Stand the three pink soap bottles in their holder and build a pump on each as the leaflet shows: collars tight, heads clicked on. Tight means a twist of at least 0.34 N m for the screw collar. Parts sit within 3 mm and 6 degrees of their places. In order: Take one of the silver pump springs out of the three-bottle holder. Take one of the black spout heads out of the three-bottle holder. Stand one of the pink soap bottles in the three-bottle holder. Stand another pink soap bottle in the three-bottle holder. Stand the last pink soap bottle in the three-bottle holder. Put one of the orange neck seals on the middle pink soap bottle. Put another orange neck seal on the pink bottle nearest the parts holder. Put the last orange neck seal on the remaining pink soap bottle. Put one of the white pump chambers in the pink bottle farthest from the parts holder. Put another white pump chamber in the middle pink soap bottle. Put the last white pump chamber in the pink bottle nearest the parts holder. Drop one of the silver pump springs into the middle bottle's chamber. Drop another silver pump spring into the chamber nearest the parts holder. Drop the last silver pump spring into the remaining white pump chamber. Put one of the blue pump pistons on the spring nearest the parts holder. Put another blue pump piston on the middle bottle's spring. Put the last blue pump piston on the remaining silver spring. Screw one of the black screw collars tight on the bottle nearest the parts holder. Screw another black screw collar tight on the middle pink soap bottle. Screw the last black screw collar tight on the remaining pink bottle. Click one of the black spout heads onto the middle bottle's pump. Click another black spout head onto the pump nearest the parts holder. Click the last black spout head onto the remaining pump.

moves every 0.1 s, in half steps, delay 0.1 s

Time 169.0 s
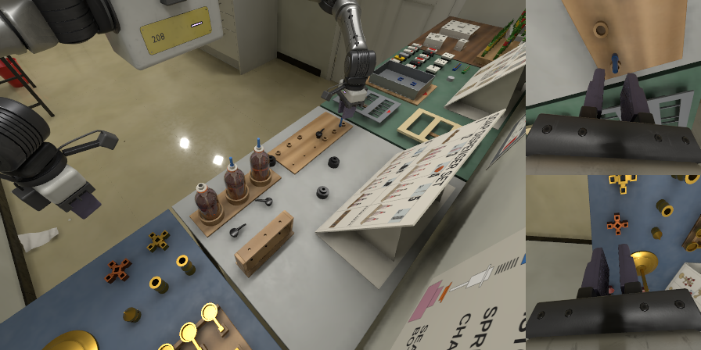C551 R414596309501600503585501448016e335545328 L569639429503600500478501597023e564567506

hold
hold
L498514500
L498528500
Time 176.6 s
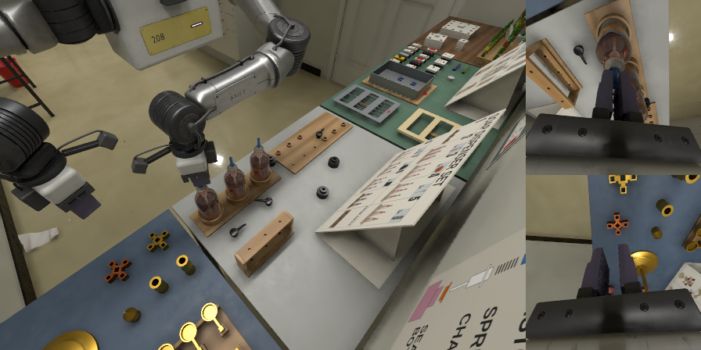C551 R414596309501600503585501448016e335545328 L460613337503600499477502597006e513565402

L500500500
hold
hold
hold
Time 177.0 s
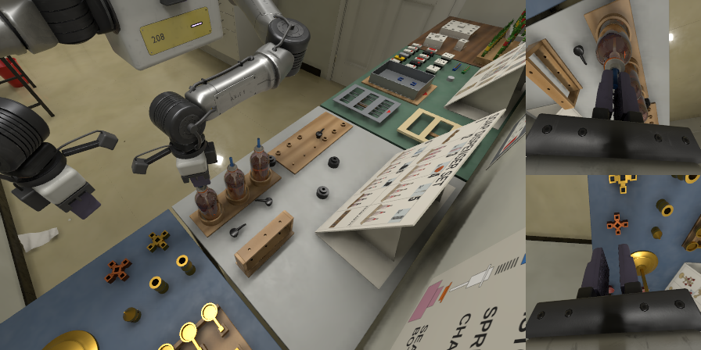C551 R414596309501600503585501448016e335545328 L460613337503600499477502597006e513565401

hold
hold
L500500502500500500510
hold
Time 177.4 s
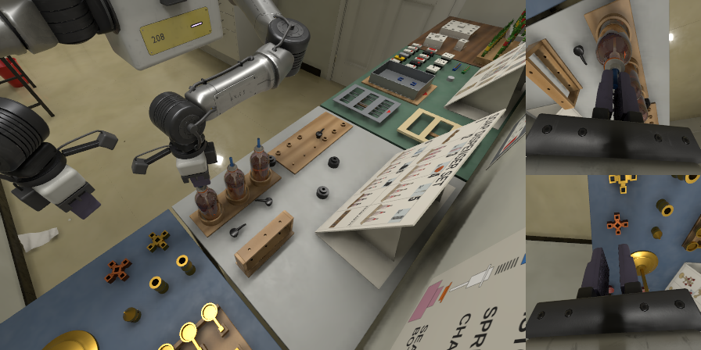C551 R414596309501600503585501448016e335545328 L460613337503600499477502597007e513565402

hold
hold
hold
hold
L502476500
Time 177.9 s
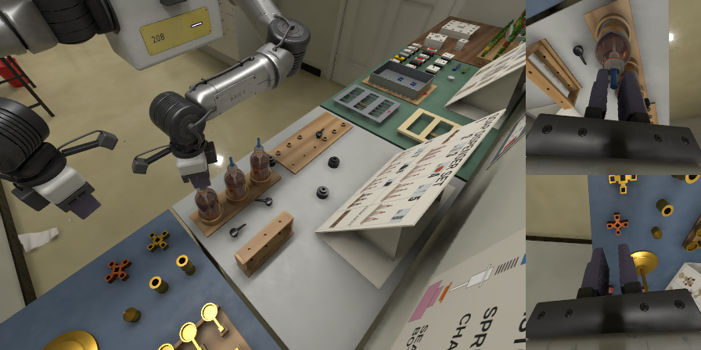C551 R414596309501600503585501448016e335545328 L460613337503600499477501597016e513566402

L502450502500502500500
L504436512498510500500
L510442530498522498535
L516462554496544496500
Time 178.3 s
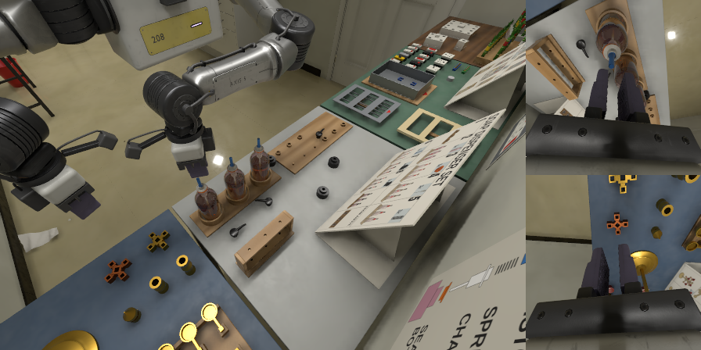C551 R414596309501600503585501448016e335545328 L462600342504600497489503599016e517560402

L520486574494562496500e566490536
L521498586492570496500e572494544
L523502588492572496500e570496548
L525506584492572496500
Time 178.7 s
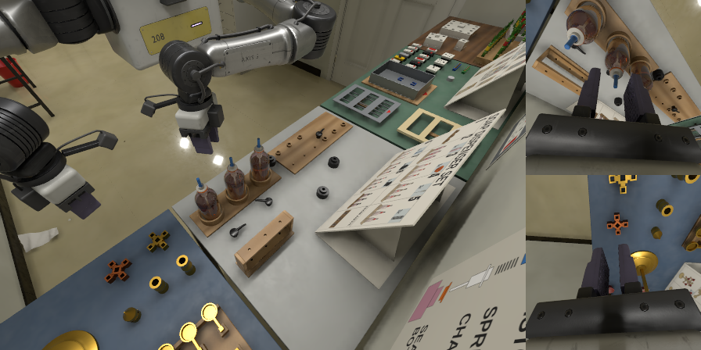C551 R414596309501600503585501448016e335545328 L467600361504599488539509591046e532559411

L525510580494572494500
L530518572494572494500
L536528562492572496500
L544542552492572496500
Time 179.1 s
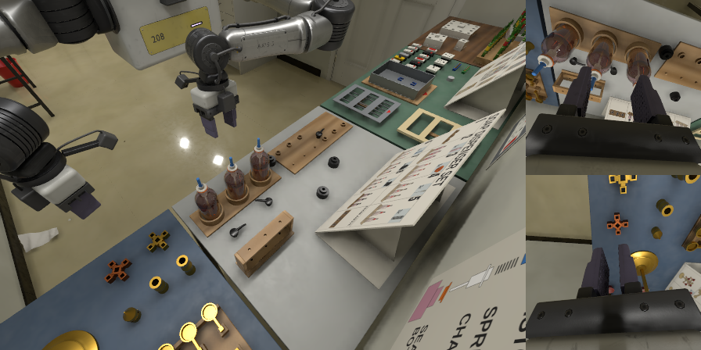C551 R414596309501600503585501448016e335545328 L473603374500598482576511563051e544559423

L550550542492570496500e550510566
L552560532494570496500e546512566
L554564524492572494500e540512564
L556568522492572494500
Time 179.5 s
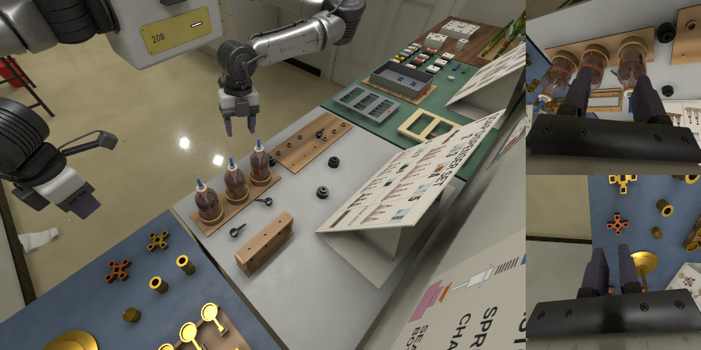C551 R414596309501600503585501448016e335545328 L487617382492597477599510509051e554562437

L558566524492570496500
L558566524492570496500
L558566522492572494500
L556566520492572494500
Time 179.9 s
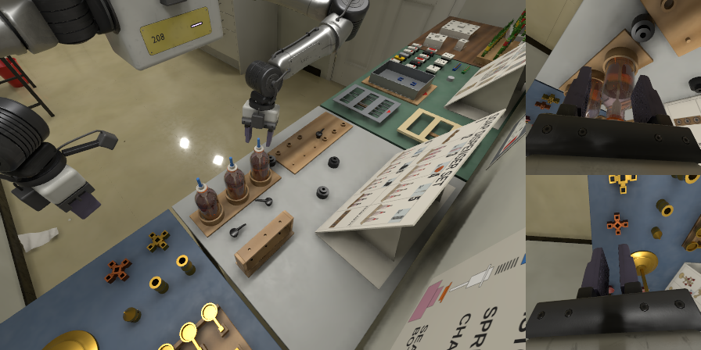C551 R414596309501600503585501448016e335545328 L499630387485596478593506463051e560565450

L548564518492568496500e514500536
L528556508492556496500
L508544498494540496500
L498524496498522498500
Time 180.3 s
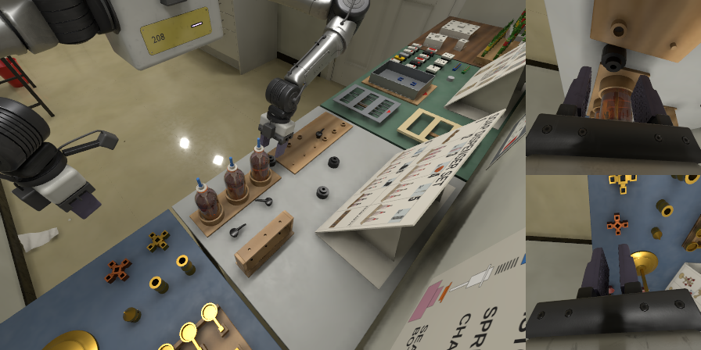C551 R414596309501600503585501448016e335545328 L506643388479596481569501428051e561566454

L498508498
hold
hold
L494518498
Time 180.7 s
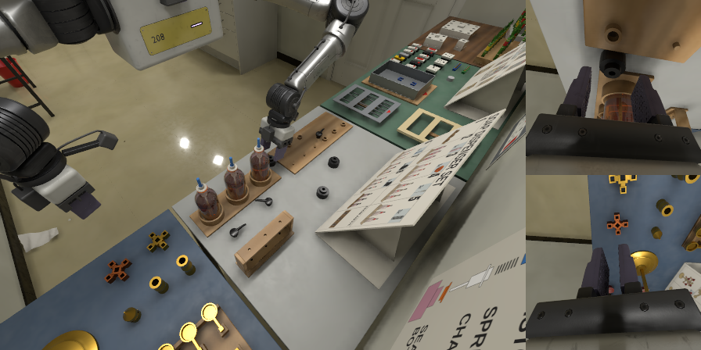C551 R414596309501600503585501448016e335545328 L506643388478596481568501427051e561567454

L490536494
L492534496
L496520498
L500512498
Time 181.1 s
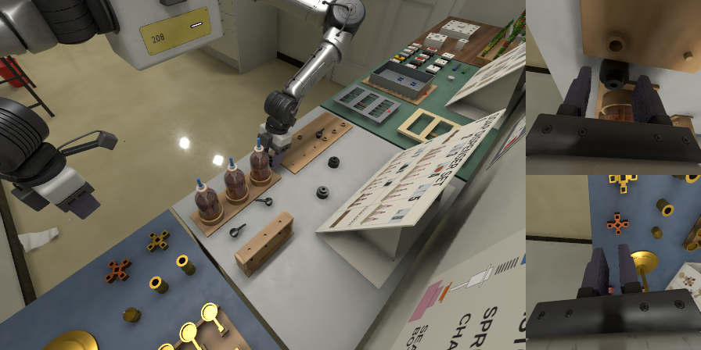C551 R414596309501600503585501448016e335545328 L504649387478596481568501427051e559571452

L500510498
L498510498
L498510498
L498506498
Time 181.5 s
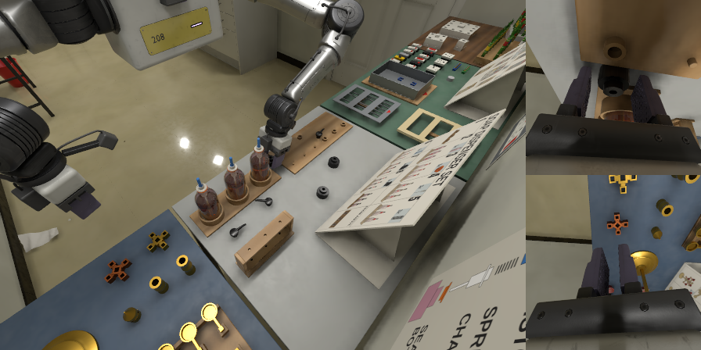C551 R414596309501600503585501448016e335545328 L504652386478596481568501427051e558572452

hold
L500500500
L500500500500500500492
hold
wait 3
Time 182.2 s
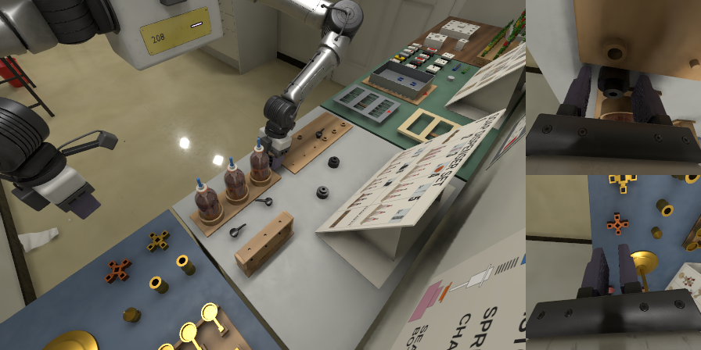C551 R414596309501600503585501448016e335545328 L504652386478596481568501427046e558572451

L500500500500500500492
hold
L500500500500500500492
hold
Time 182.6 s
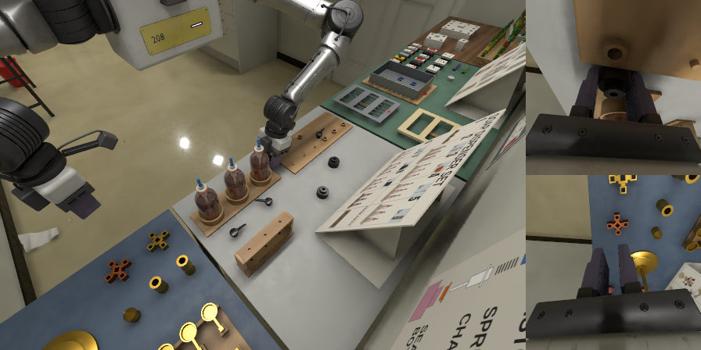C551 R414596309501600503585501448016e335545328 L504652386478596481568501427035e558572451

L500500500500500500492
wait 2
L500476500
L502448500
L502424498e516450502
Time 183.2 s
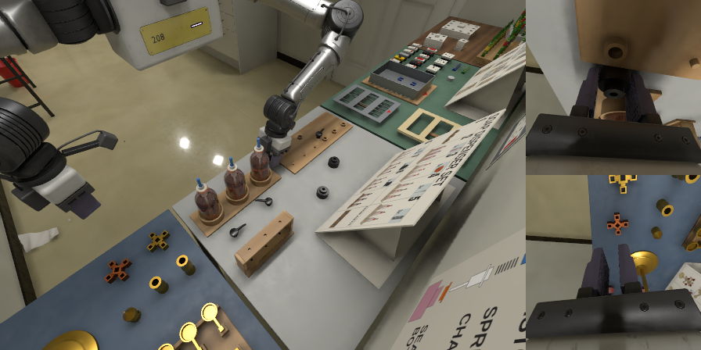C551 R414596309501600503585501448016e335545328 L504648386478596481568501427035e559570452

L500408498e516440500
L498396494e514438500
L498392494e512436500
L496392496e510434500
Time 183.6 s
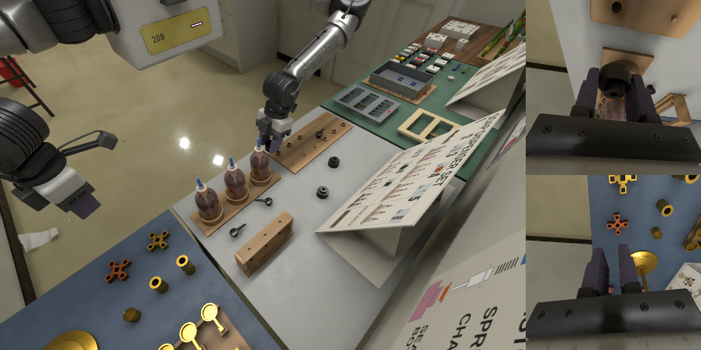C551 R414596309501600503585501448016e335545328 L504628386479596481568501427035e562556452

L496394494e506438498
L492396486e500440490
L484404472e494446476
L470434444e478464448
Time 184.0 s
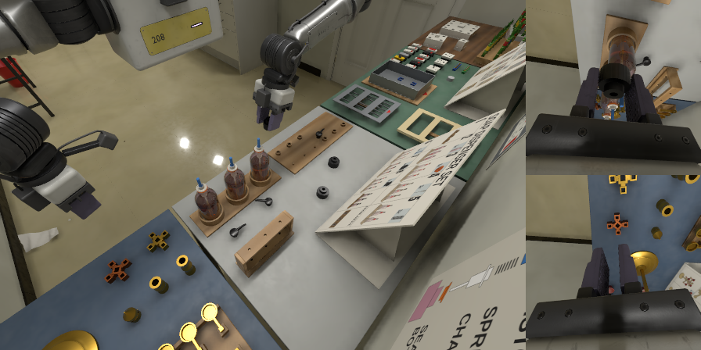C551 R414596309501600503585501448016e335545328 L503605383478596481568501427035e563543450

L462470422e464486424
L466504432e468504436
L480522458
L494528484
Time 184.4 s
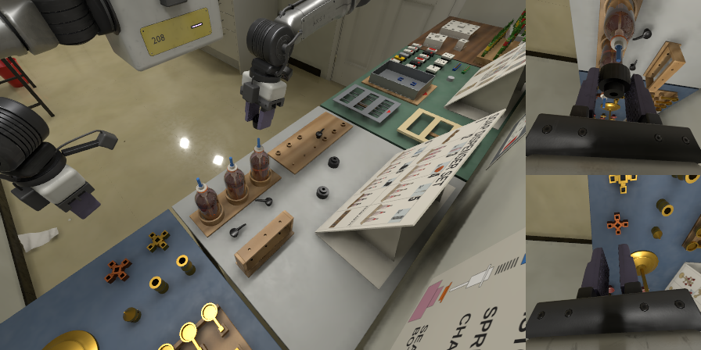C551 R414595309501600503585501448016e335545328 L496601369478596482568501427035e556543437

L498518496
L500514500
L500512500
L500512500
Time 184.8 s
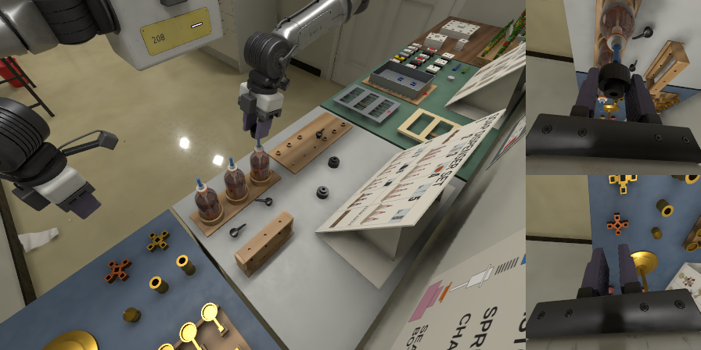C551 R414596309501600503585501448016e335545328 L495604369478596481568501427035e556545436

L500510500
L500506500
hold
hold
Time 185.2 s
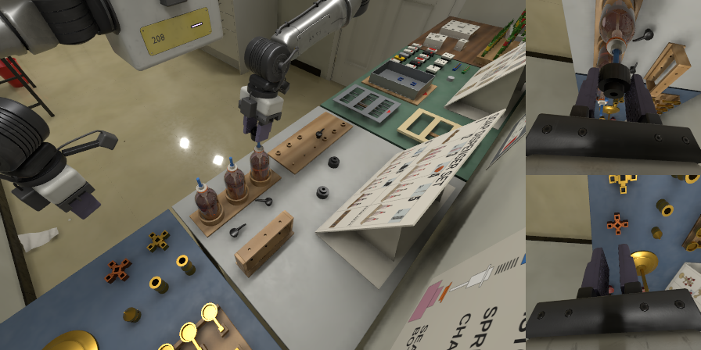C551 R414596309501600503585501448016e335545328 L495606369478596481568501427035e556546436

L502502500500500500490
L502504500
L502508500
L502510502
L500512502
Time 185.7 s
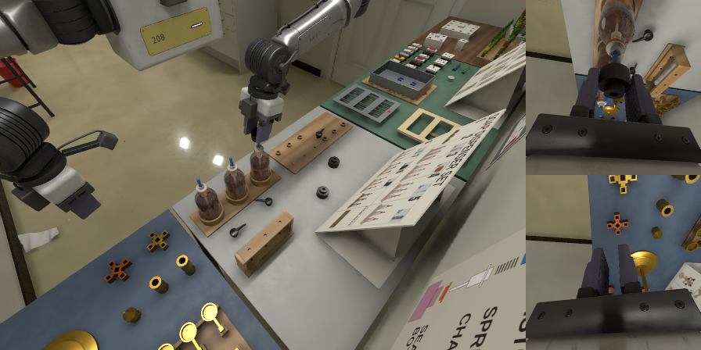C551 R414596309501600503585501448016e335545328 L496607369478596481568501427035e556547436

L500512502
L500512500
L500512500
L500512500
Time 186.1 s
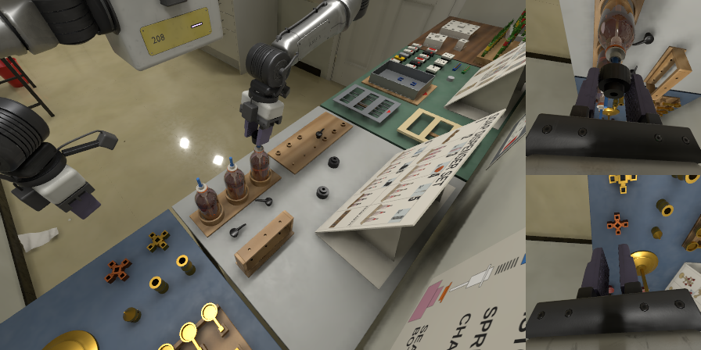C551 R414596309501600503585501448016e335545328 L496610369478596481568501427035e556549436

L500510500
L500510500
L500510500
L500512500
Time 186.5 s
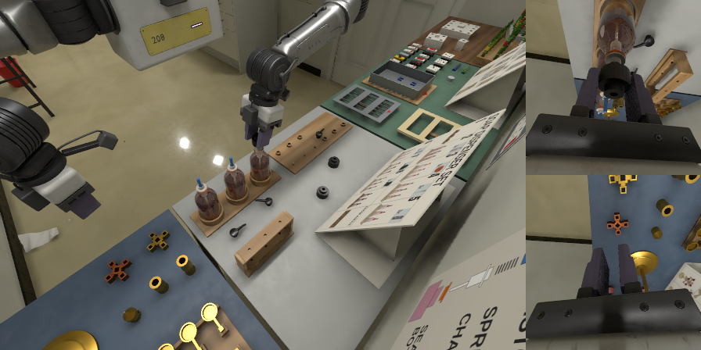C551 R414596309501600503585501448016e335545328 L496612369478596481568501427035e556550436

L500512500
L500512500
L500510500
L500510500
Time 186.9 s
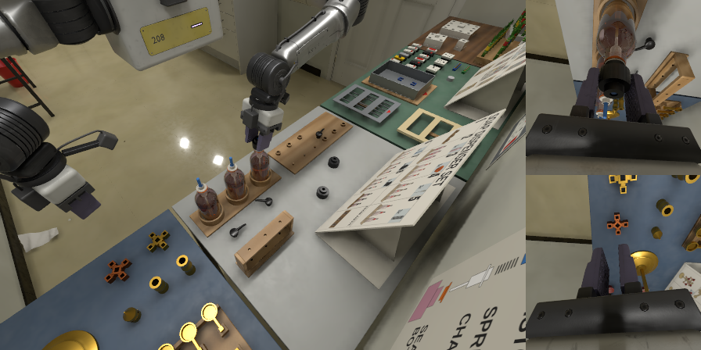C551 R414596309501600503585501448016e335545328 L496615369478596481568501427035e555552436

L500510500
L500510500
L500512500
L500512500
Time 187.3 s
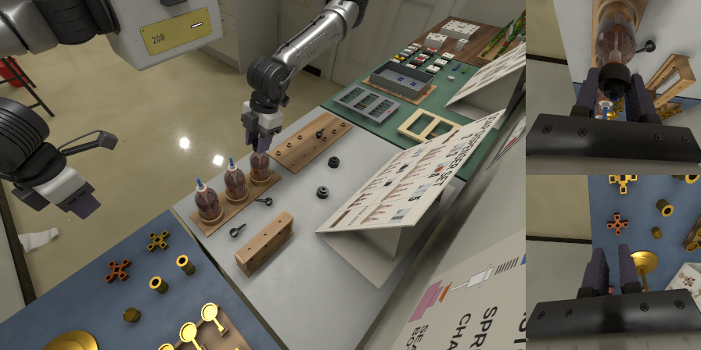C551 R414596309501600503585501448016e335545328 L496617369478596481568501427035e555553436

L500512500
L500510500
L500510500
L500510500
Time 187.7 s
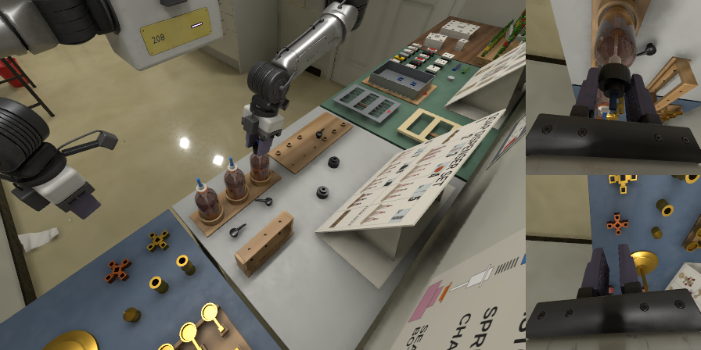C551 R414596309501600503585501448016e335545328 L496619369478596481568501427035e555554436

hold
L500500500
hold
hold
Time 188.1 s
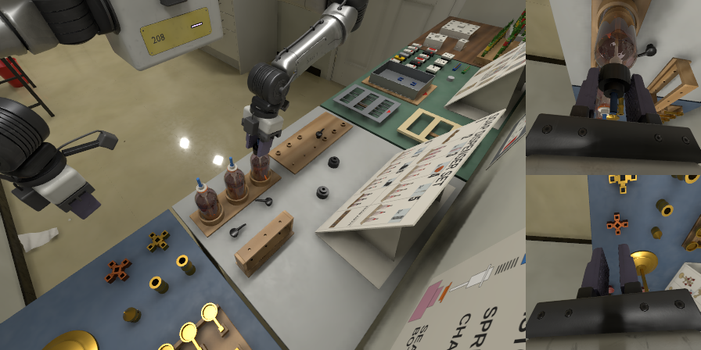C551 R414596309501600503585501448016e335545328 L496620369478596481568501427035e555555436

hold
hold
hold
L500500500500500500515
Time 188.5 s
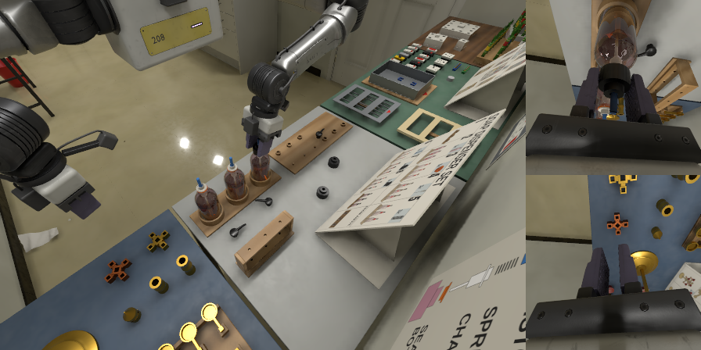C551 R414596309501600503585501448016e335545328 L496620369478596481568501427035e555555436

L500500500500500500510
hold
hold
hold
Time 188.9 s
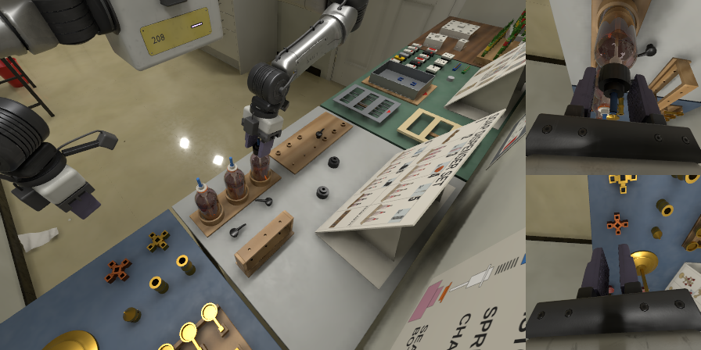C551 R414596309501600503585501448016e335545328 L496620369478596481568501427045e555555436

hold
hold
hold
hold
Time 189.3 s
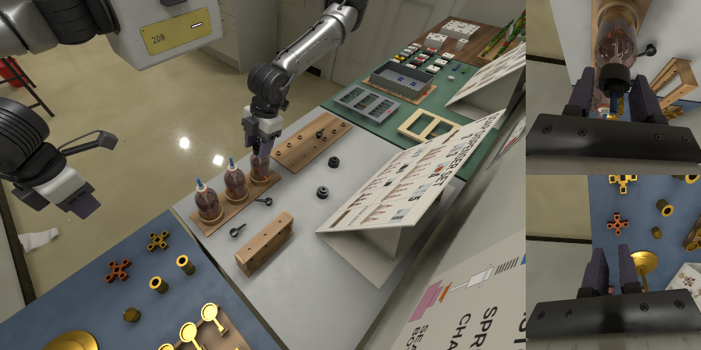C551 R414596309501600503585501448016e335545328 L496620369478596481568501427045e555555436

hold
hold
hold
hold
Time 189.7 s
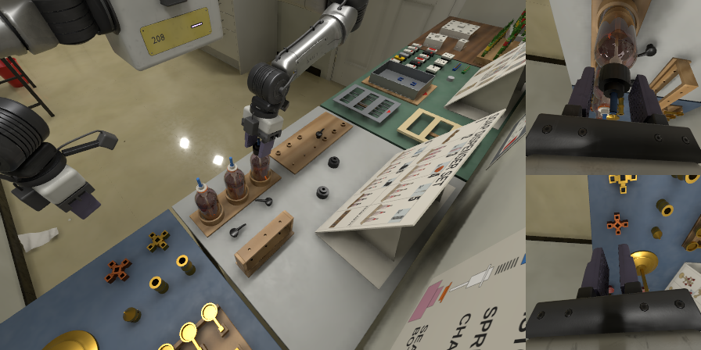C551 R414596309501600503585501448016e335545328 L496620369478596481568501427045e555555436

hold
hold
hold
hold
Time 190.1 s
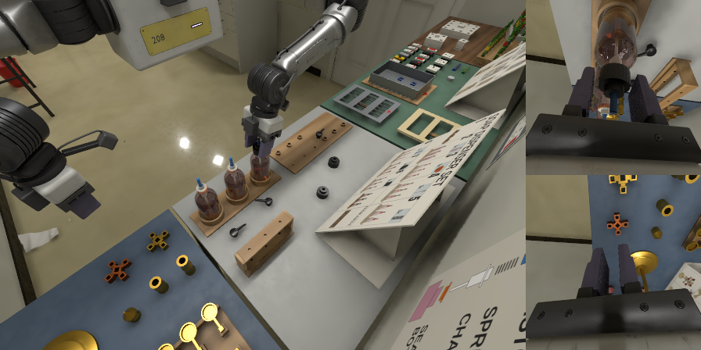C551 R414596309501600503585501448016e335545328 L496620369478596481568501427045e555555436

hold
hold
hold
hold
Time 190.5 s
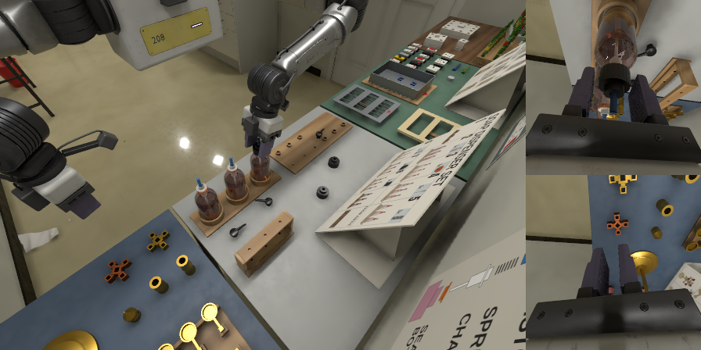C551 R414596309501600503585501448016e335545328 L496620369478596481568501427045e555555436

hold
hold
hold
hold
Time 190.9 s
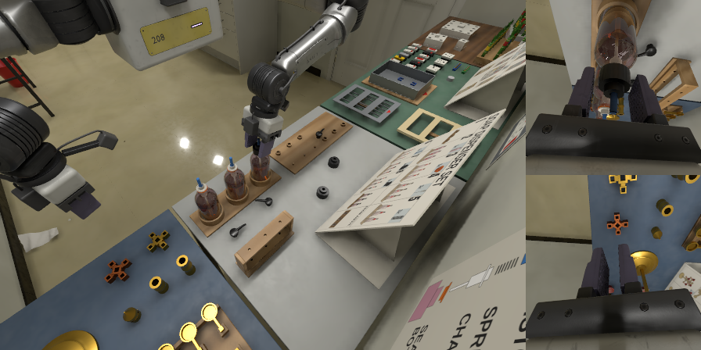C551 R414596309501600503585501448016e335545328 L496620369478596481568501427045e555555436

R492514486482496504540 L500476500
R482528470462490510540 L500450500
R476538460444480512540 L502438500500492500500
R476538456430472514540 L502442500502480502505
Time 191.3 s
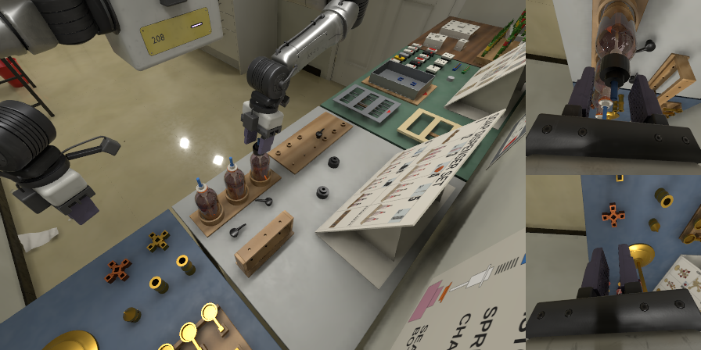C551 R412599305497599485588496453020e334546329 L496613369478596481569501427045e556550437

R486532464426466510540 L500462500504458504500
R500524476428460508540e492508506 L502482500508440504500e498484496
R516518492432452504500e494514506 L502492500510432504500e494488494
R532516508434446500500 L502492498508430504500
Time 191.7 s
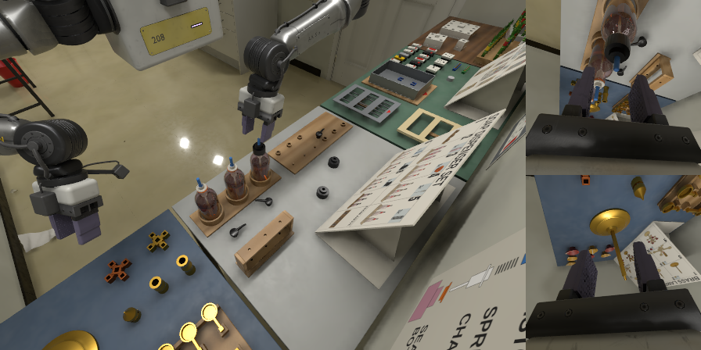C551 R411605299504574432598484489061e332548330 L496605370484596478592506460050e556546436

R544518532438442496500 L502494500508430504500
R556518552442440494500 L500492502508430504500
R562522570448436492500 L502494502508430504500
R563524586452436490500 L502496500508430504500
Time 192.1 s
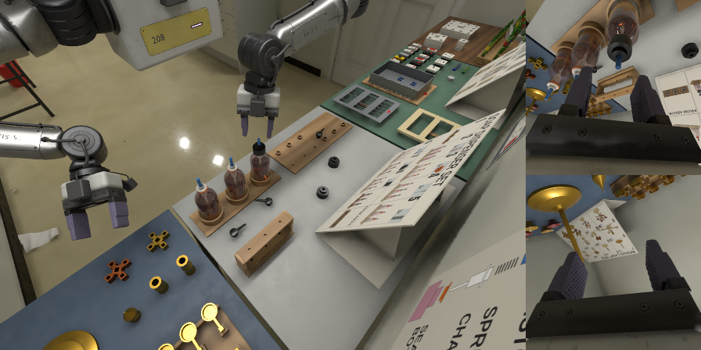C551 R421609308535544417594485532074e334555329 L495604370492597478599509505050e555546435

R557526598456438488500 L502498500510428506500
R551524606460440486500 L502500502510428506500
R545522608464444484500e538548486 L502500502508430504500e492492488
R543522608470450486500e548550484 L500502500508430504500
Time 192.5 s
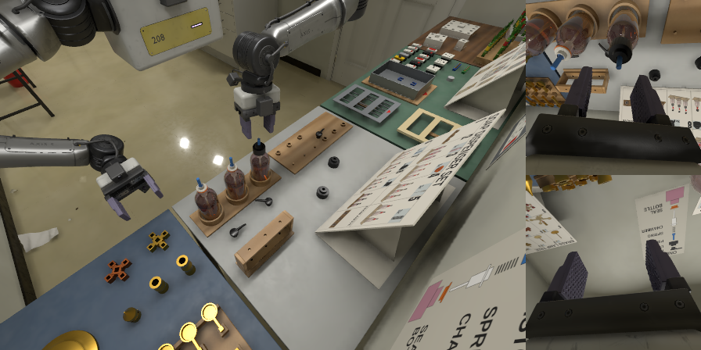C551 R433615333576512436565496576074e341565327 L494603370500598483579511560050e553546432

R555526596480468490500 L502504500508430504500
R569530582 L502506502508430504500
R580530577 L502508504508430504500
R582530573e602586503 L502508502510430504500e494506492
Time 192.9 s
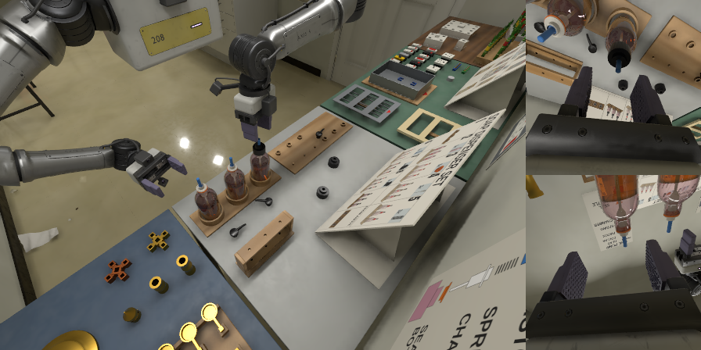C551 R446621351584503446554500584074e358582324 L494605370504599490538508592050e552548430

R580534571e604584513 L500508502510430504500e494504492
R580534569e602578521 L500506502508432504500
R580532571e596574531 L500506502506444504500
R582530573500498500500e594568539 L498504502504460502500
